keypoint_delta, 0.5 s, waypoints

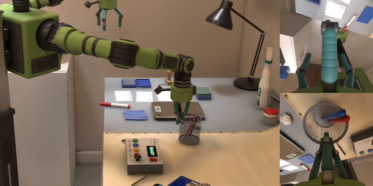R 172 747 1624, 0 100 0, 15 0 -99, 9. L -135 504 2098, 0 100 0, 75 0 -66, 102. Camera 825, 1 36 93, 100 -2 0

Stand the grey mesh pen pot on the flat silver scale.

R500495500501500491499500509 L500500500
